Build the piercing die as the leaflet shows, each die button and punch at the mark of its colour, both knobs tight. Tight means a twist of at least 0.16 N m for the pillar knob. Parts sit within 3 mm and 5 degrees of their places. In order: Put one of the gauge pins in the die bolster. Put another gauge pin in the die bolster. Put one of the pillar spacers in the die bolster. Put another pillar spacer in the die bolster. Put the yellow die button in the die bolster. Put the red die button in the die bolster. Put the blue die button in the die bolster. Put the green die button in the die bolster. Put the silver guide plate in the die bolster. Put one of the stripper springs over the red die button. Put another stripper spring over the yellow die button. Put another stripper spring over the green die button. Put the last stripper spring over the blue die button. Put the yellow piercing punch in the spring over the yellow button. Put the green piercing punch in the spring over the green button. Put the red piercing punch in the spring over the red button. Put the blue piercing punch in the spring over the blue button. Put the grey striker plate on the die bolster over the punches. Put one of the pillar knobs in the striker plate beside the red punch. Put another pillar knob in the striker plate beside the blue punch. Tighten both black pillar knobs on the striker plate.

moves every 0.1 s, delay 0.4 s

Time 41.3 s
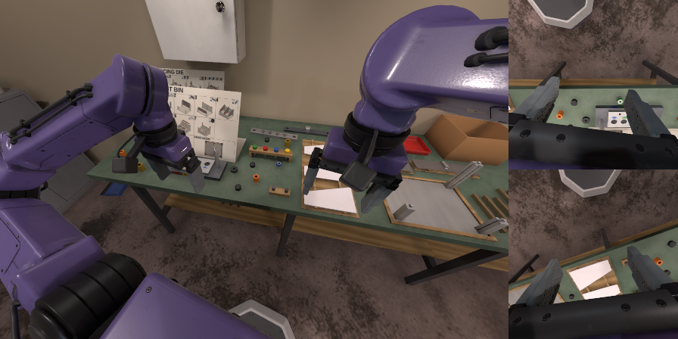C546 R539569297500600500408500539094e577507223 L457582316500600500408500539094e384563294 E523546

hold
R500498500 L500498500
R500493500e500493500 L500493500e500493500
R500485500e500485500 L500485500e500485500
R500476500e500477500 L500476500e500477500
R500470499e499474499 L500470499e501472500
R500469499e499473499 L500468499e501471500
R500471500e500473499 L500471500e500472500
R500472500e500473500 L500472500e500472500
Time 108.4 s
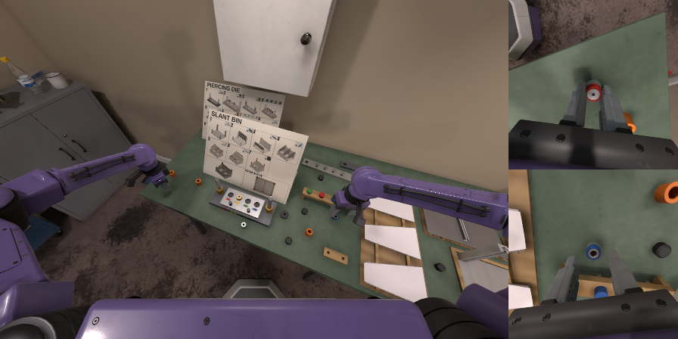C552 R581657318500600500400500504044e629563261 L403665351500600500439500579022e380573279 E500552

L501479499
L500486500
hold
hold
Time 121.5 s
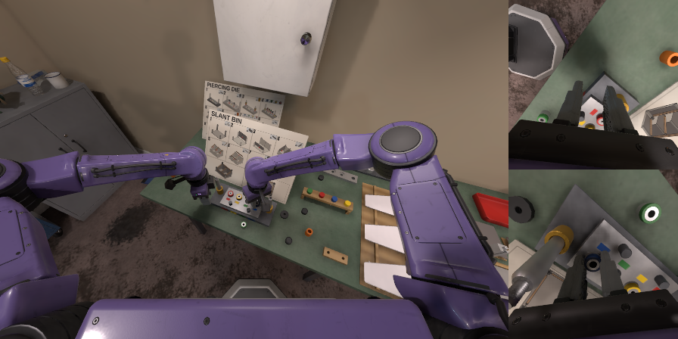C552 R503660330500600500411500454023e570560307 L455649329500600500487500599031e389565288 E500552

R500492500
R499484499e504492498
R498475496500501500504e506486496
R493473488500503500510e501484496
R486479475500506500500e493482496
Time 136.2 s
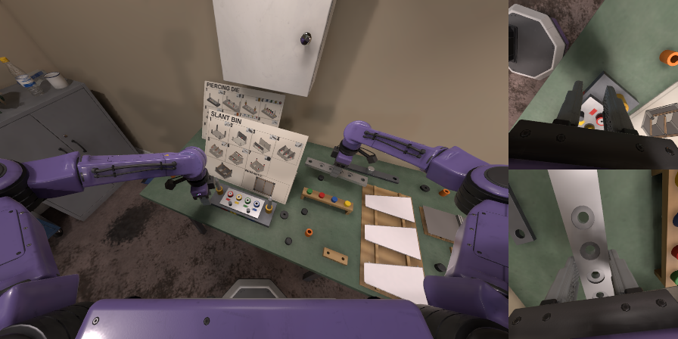C552 R588651362501600500455500411044e611570288 L455649329500600500487500599031e388565287 E500552

R465468449
R457470456
R448474468500498500500e495489505
R441479481
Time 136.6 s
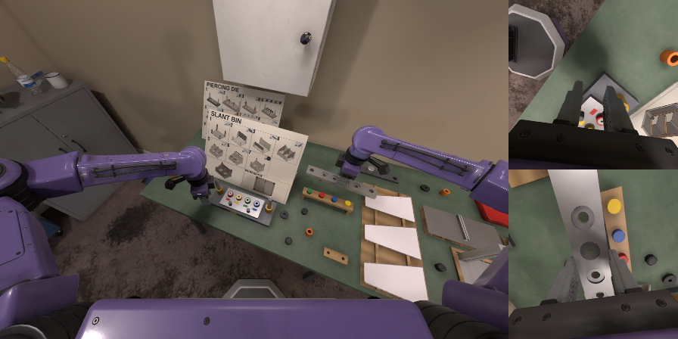C552 R582640342501600501456501410044e623565273 L455649329500600500487500599031e388565287 E500552

R436485497
R434490510500498501500
R434493521e455484549
R436494527500498501500e450489548
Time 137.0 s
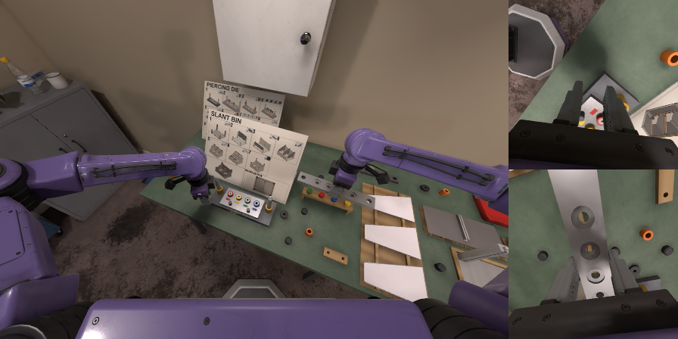C552 R568632329501600500457500410044e625562268 L455649329500600500487500599031e388565288 E500552

R438493532e447494545
R439492534
R440493535501499500500
R440494535
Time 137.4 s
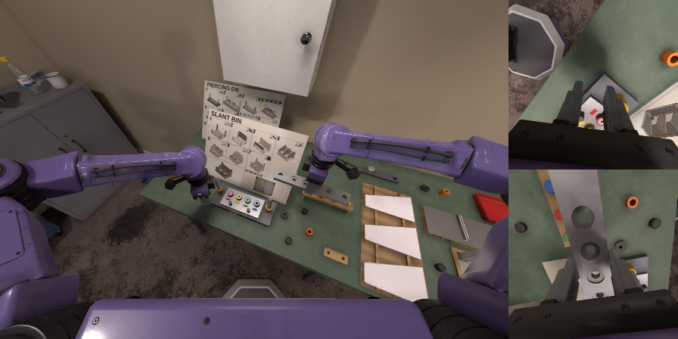C552 R547629332501600500459500409044e615555282 L455649329500600500487500599031e389565287 E500552

R439496533501498500500e438508528
R438496531
R440500525
R446504520501499501500
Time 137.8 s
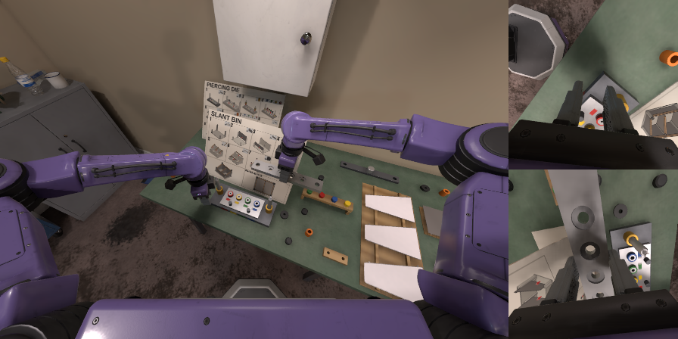C552 R526629344501600499460500408044e596554296 L455649329500600500487500599031e389565287 E500552

R460507512
R475507507
R489503503
hold
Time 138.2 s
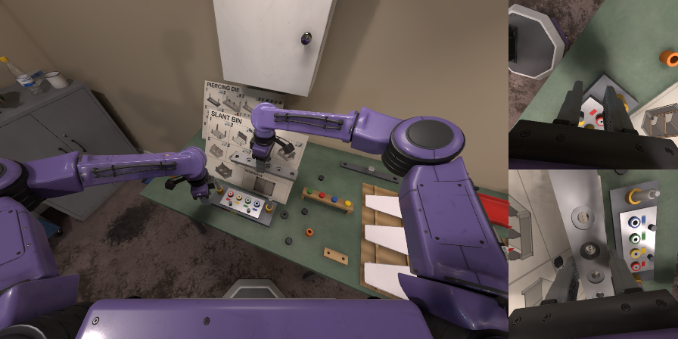C552 R506629354501600499461500408044e574556305 L455649329500600500487500599031e389565287 E500552

hold
hold
hold
hold
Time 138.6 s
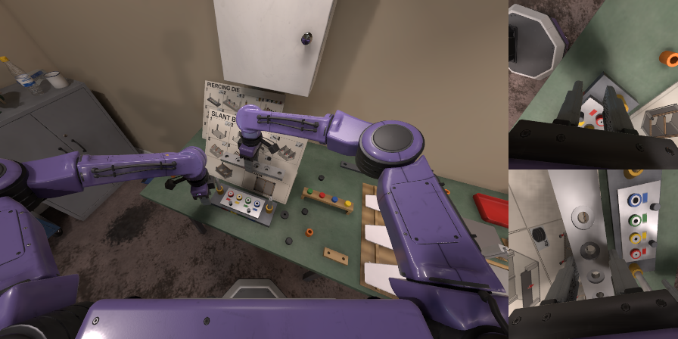C552 R498632357501600500462500408044e563560307 L455649329500600500487500599031e389565287 E500552

hold
hold
R501496499
hold
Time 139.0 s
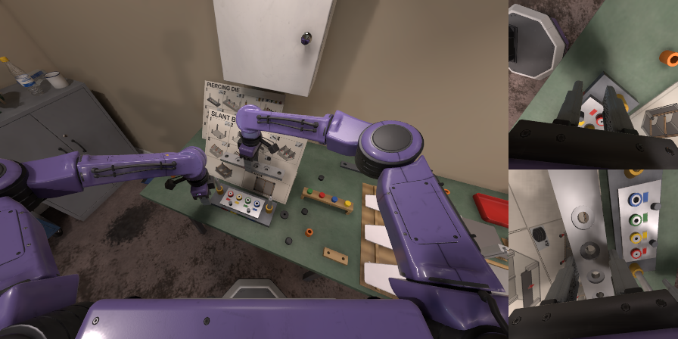C552 R498632357501600500462500408044e563560307 L455649329500600500487500599031e389565287 E500552

hold
R497496490
R493496480e504497500
R487496466e507493498
R483495456e504490498
R480496451e501487497
R481497453e498487497
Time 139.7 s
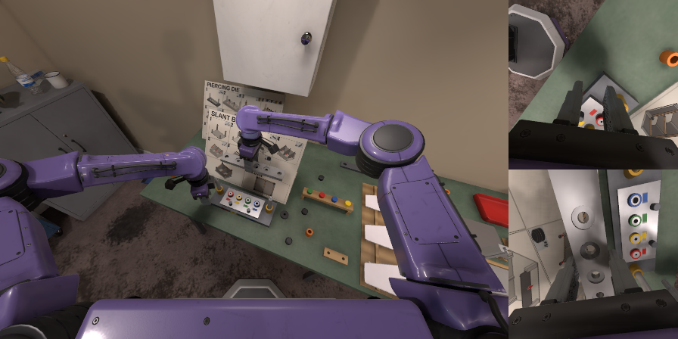C552 R497633356501600500462500408044e563560307 L455649329500600500487500599031e389565287 E500552

R486501465e497492498
R492505478e497496499
R497511490
R500516496
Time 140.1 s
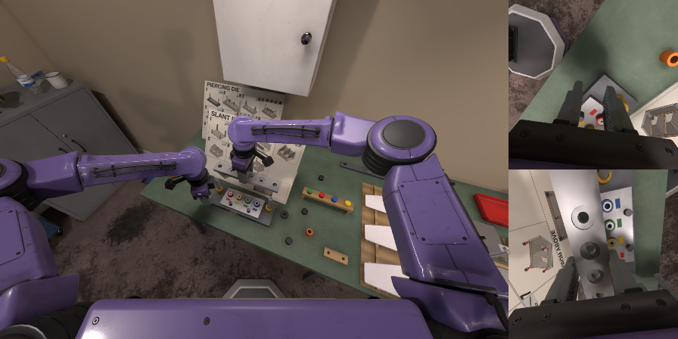C552 R492632342501600500461501408044e565557306 L455649329500600500487500599031e389565287 E500552

R500519499
R500521499
R500525499
R500529499e496519504
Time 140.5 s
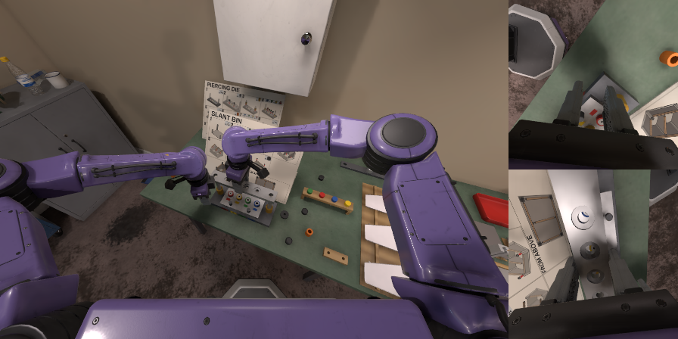C552 R489636335501600500462500408044e564556306 L455649329500600500487500599031e389565287 E500552

R500529499
R500526499
R500518499
R500510499
